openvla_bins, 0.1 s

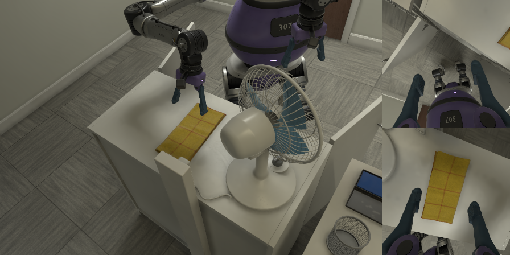R -6 -74 976, -4 82 58, -82 -36 45, 100. L 348 -212 921, 13 65 75, -98 18 1, 100. Camera 1617, -13 -65 -75

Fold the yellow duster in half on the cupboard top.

136 142 133 138 132 122 189 128 128 128 128 128 128 255
